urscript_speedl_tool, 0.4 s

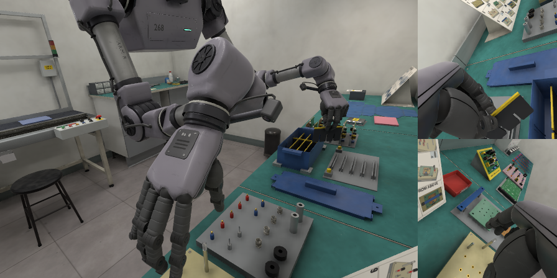R -28 214 215, 0 100 0, -53 0 -85, 96, tips 15 -12 123, 26 105 124, 5 106 125, -16 106 122, -40 102 103. L 438 270 755, 0 100 -8, 1 8 100, 0, tips 15 -41 123, 21 -53 125, 5 -52 125, -12 -42 56, -28 -40 52. Base. Camera 427, -2 36 93, 100 6 0

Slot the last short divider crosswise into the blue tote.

speedl(in_tool([0.000, 0.000, 0.000, 0.00, 0.00, 0.00]), a=5) # right
rq_move(0) # right
set_thumb([0.000, 0.000, 0.000]) # right
set_index([0.000, 0.000, 0.000]) # right
set_middle([0.000, 0.000, 0.000]) # right
set_ring([0.000, 0.000, 0.000]) # right
set_little([0.000, 0.000, 0.000]) # right
speedl(in_tool([0.074, 0.034, 0.003, 0.02, 0.05, 0.65]), a=5) # left
rq_move(254) # left
set_thumb([0.000, 0.000, 0.000]) # left
set_index([0.000, 0.000, 0.000]) # left
set_middle([0.000, 0.000, 0.000]) # left
set_ring([0.000, 0.000, 0.000]) # left
set_little([0.000, 0.000, 0.000]) # left
set_base([0.000, 0.000, 0.000])
